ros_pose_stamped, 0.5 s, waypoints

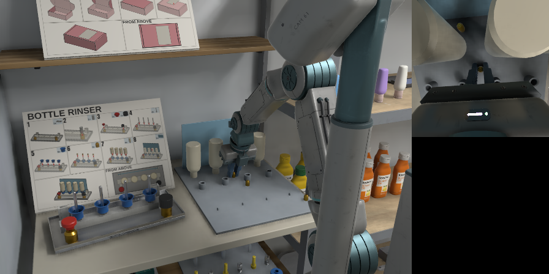R 604 -1 23, 34 0 -94, 0 -100 0, 13. Base. Camera -457 497 633, 87 -33 -38, -35 -94 0
pose: {position: {x: 0.6038, y: -0.0010, z: 0.0228}, orientation: {x: 0.985, y: 0.000, z: 0.174, w: 0.001}}
gripper: {position: 0.0130}
base: {forward: 0.0000, left: 0.0000, turn_left: 0.000}

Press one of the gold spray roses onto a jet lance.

pose: {position: {x: 0.5943, y: 0.0290, z: 0.0639}, orientation: {x: 0.985, y: 0.000, z: 0.174, w: 0.001}}
gripper: {position: 0.0003}
base: {forward: -0.0001, left: 0.0000, turn_left: 0.000}
